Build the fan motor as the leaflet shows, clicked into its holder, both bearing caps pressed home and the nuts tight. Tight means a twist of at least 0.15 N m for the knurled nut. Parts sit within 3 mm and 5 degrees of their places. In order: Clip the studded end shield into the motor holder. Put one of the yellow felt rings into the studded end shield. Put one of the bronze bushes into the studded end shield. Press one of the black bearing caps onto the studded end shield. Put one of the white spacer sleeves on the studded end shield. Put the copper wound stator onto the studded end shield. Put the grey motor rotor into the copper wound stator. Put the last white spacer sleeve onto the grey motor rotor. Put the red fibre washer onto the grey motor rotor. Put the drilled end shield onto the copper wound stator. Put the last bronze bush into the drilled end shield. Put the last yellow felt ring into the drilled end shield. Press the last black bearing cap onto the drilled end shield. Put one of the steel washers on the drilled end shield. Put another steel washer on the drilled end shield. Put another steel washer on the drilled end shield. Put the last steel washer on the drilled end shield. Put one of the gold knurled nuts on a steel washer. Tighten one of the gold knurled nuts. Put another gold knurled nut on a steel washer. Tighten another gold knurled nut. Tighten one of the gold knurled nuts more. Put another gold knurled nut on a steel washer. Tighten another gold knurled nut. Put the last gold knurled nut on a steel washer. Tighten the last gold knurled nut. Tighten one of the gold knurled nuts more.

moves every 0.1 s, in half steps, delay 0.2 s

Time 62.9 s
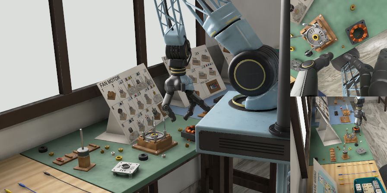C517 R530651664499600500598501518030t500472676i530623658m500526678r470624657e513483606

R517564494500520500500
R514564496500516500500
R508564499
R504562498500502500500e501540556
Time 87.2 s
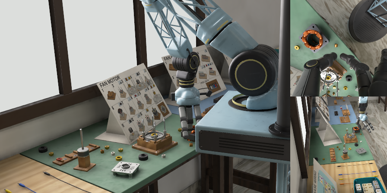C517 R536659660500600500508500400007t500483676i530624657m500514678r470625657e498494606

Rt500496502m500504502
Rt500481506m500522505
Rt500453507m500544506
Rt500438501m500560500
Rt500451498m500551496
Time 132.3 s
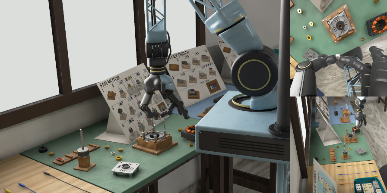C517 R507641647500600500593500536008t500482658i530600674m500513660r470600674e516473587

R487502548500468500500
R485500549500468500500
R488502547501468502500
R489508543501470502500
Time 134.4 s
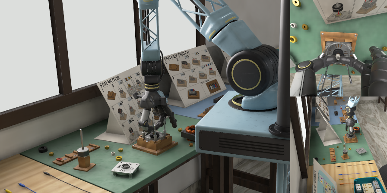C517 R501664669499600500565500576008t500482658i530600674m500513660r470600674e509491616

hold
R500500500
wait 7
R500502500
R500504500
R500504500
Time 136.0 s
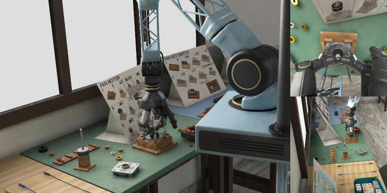C517 R501665669500600500565500576008t500482658i530600674m500513660r470600674e509492618

R500502500
hold
hold
hold
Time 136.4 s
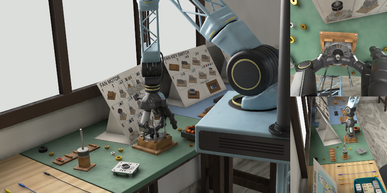C517 R501665669499600500565500576008t500482658i530600674m500513660r470600674e509493618

hold
Rt500502499m500497499
Rt500500499m500499500
Rt500499500m500501500
hold
Rt500498500m500502500
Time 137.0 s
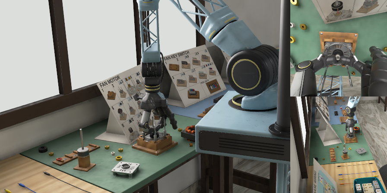C517 R501665669499600500565500576008t500482658i530600674m500513660r470600674e509493618

Rt500498500m500502500
Rt500495500i500506497m500506500r500506497
Rt500494500i500515491m500508500r500515491
Rt500496500i500516490r500516490
Ri500512491r500513490
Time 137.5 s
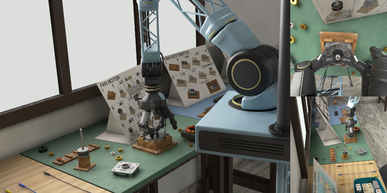C517 R501666669499600500565500576016t500478658i530604672m500517660r470604672e509493618

Ri500508493r500509492
Ri500505496r500505496
Ri500510491r500504497
Ri500509492
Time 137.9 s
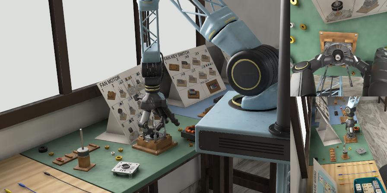C517 R501666669499600500565500576024t500475658i530617664m500522660r470617663e509493618

R500498500i500505496r500505496
Ri500505496r500505496
R500494500i500502498
R500492500
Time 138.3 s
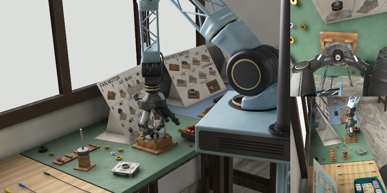C517 R501665669499600500565500576024t500475658i530623658m500522660r470621660e509493618

R500488500i500501499
R500484500i500503497
R499484498
hold
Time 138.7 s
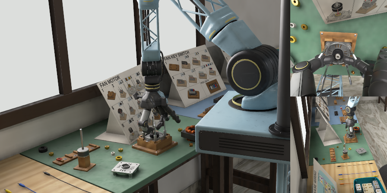C517 R501663669499600500566500576024t500475658i530622659m500522660r470624657e509491616

hold
R503500501
hold
hold
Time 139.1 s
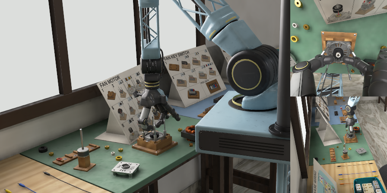C517 R501662669499600500565500576024t500475658i530622659m500522660r470624657e510490615

hold
R500484500
R500466500
R500446500
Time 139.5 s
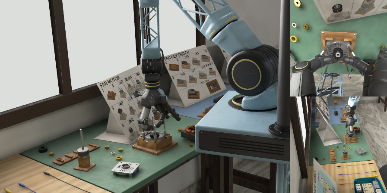C517 R502661669499600500565501576024t500475658i530622659m500522660r470624657e510489614

R504436500
R521438508
R539450513499502498500
R556470521499504498500
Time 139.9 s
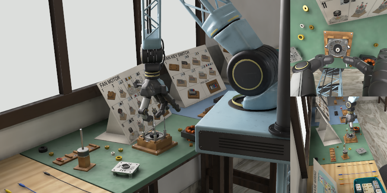C517 R503648669499600500565500576024t500475658i530622659m500522660r470624657e515482607

R566488525500506500500e524492513
R571496525500506500500e523496522
R571498525499506498500e528498527
R569500526499506498500e528500529
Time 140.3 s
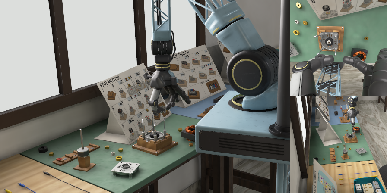C517 R517644674499600500568500573024t500475658i530622659m500522660r470624657e521479609

R569504526500506500500e527502530
R566512525500504500500
R564522524500504500500
R557534525
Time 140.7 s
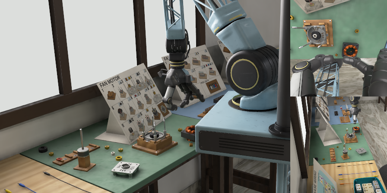C517 R532645679499600500571501570024t500475658i530622659m500522660r470624657e527479616

R551542521
R538540516
R526530510
R512516503
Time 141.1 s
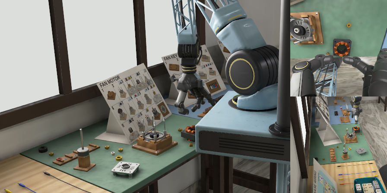C517 R542653684499600499572501570024t500475658i530622659m500522660r470624657e531484627

hold
hold
hold
Rt500498503i500502498m500503503r500499501
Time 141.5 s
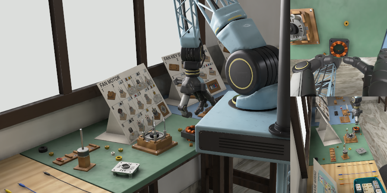C517 R544655685499600500572501570024t500475658i530622659m500522660r470624657e532485629

Rt500484514i500494504m500517513r500491507
Rt500463521i500482513m500541520r500480515
Rt500447516i500480513m500554515r500471518
Rt500450504i500480510m500547503r500475513
Rt500470498i500489504m500527497r500485507
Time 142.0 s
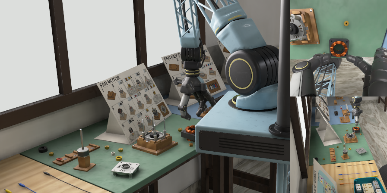C517 R544655685500600500572501570078t500451676i530607671m500552679r470611668e532485629

Rt500483496m500512497
hold
hold
R500506500t500502499i500496500m500496500r500496500
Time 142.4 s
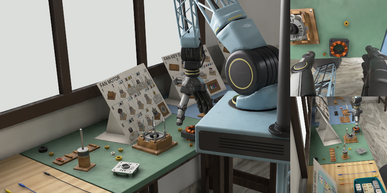C517 R544655685500600500572501570152t500410677i530591678m500589678r470591678e532485629

R500512500t500507500i500493500m500492500r500493500
R500520500t500509500i500490500m500490500r500490500
R500524500t500510500i500490500m500490500r500490500
R500526500t500509500i500490500m500490500r500490500
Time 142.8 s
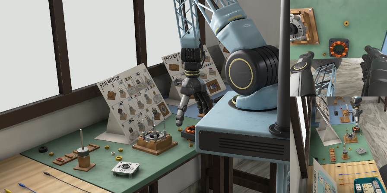C517 R544657685500600500572500569146t500413676i530585678m500583678r470585678e532487631

R500526500t500508500i500490500m500490500r500490500
R500526500t500506500i500490500m500490500r500490500
R500526500t500506500i500496500m500496500r500496500
R500526500t500507500i500496500m500496500r500496500
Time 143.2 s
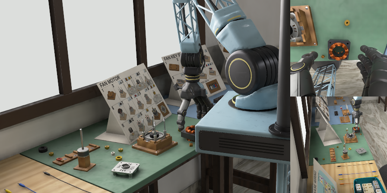C517 R544663685500600500572501570123t500424677i530571678m500570678r470571678e532490635

R500526500t500502500i500500499m500499500r500500499
R500526500t500503500i500495500m500495500r500495500
R500526500t500498499i500499500m500499500r500499500
R499520498t500502499i500498500r500498500
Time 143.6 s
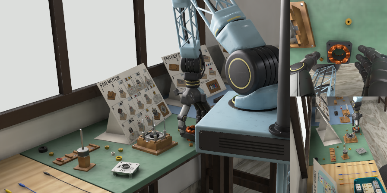C517 R544668685500600500572501570113t500429677i530567678m500566678r470567678e533494640

R500514500t500504500i500498500m500498500r500498500
R500506500t500515501i500492501m500493501r500492501
R500502500t500502500i500499500m500501500r500499500
Ri500502500r500502500
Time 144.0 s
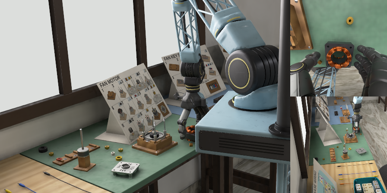C517 R544672685500600500572501569108t500432676i530564678m500563678r470564678e533496642

hold
hold
R500504500
R501508502502498499500
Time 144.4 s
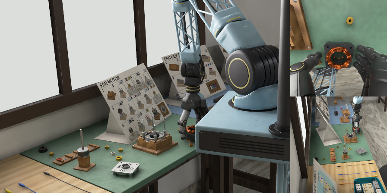C517 R544673685500600500572501569108t500433676i530564678m500564678r470564678e534496642

hold
R500502500
hold
hold
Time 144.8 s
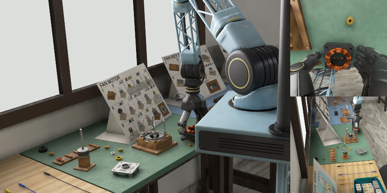C517 R544674685500600500571500570108t500433676i530564678m500565678r470564678e534497643

Rt500503500i500499500m500499500r500499500
Rt500506500i500496500m500495500r500496500
hold
Ri500496500m500495500r500495500
Ri500496500m500495500r500495500
Ri500496500m500495500r500495500
